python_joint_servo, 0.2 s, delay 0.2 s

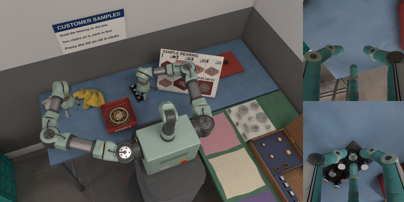R joints 92 17 -104 87 -114 91 112, 525 -46 36, 0 0 -100, -36 93 0, 30, tips 0 -23 147, 20 11 146, -20 11 147. L joints 110 64 -105 91 -119 114 -94, 485 438 165, 0 0 -100, 12 -99 0, 45, tips 0 30 147, 27 -15 146, -26 -15 147. Torso joints 306. Base. Camera -448 269 1560, 50 -19 -84, -35 -94 1
right.servo_j([1.611, 0.289, -1.818, 1.519, -1.991, 1.588, 1.956])
right.gripper.move(0.030)
right.move_thumb(0.000, -0.023, 0.147)
right.move_index(0.020, 0.011, 0.146)
right.move_middle(-0.020, 0.011, 0.147)
left.servo_j([1.916, 1.116, -1.828, 1.594, -2.080, 1.983, -1.642])
left.gripper.move(0.045)
left.move_thumb(0.000, 0.030, 0.147)
left.move_index(0.027, -0.015, 0.146)
left.move_middle(-0.026, -0.015, 0.147)
torso.move(0.306)
base.move(0.000, 0.000, 0.000)

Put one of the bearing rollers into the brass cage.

right.servo_j([1.595, 0.286, -1.822, 1.513, -2.001, 1.575, 1.961])
right.gripper.move(0.027)
right.move_thumb(0.000, -0.021, 0.146)
right.move_index(0.019, 0.011, 0.146)
right.move_middle(-0.019, 0.011, 0.147)
left.gripper.move(0.044)
left.move_index(0.026, -0.015, 0.147)
left.move_middle(-0.027, -0.015, 0.147)
